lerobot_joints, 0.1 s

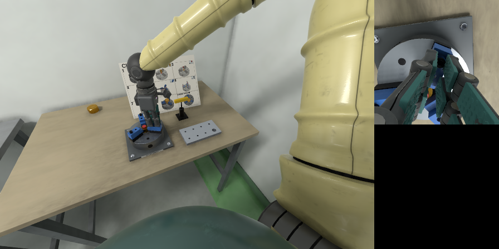R joints 145 23 42 120 -48 -56 -7, 585 -50 123, -1 0 -100, -93 37 1, 11. Torso joints 530. Base. Head -21 44. Camera 126 -30 523, 67 -26 -69, -36 -93 0
{"j1.pos": 145.3, "j2.pos": 22.6, "j3.pos": 42.2, "j4.pos": 120.3, "j5.pos": -47.7, "j6.pos": -56.0, "j7.pos": -6.8, "grip.pos": 10, "t1.pos": 530.0, "forward.pos": 0.0, "left.pos": 0.0, "turn_left.pos": 0.0, "pan.pos": -20.8, "tilt.pos": 43.8}

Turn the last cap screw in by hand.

{"j1.pos": 149.4, "j2.pos": 17.8, "j3.pos": 36.3, "j4.pos": 119.8, "j5.pos": -41.3, "j6.pos": -51.1, "j7.pos": 16.4, "grip.pos": 0, "t1.pos": 529.3, "forward.pos": 0.0, "left.pos": 0.1, "turn_left.pos": 0.0, "pan.pos": -20.7, "tilt.pos": 43.8}
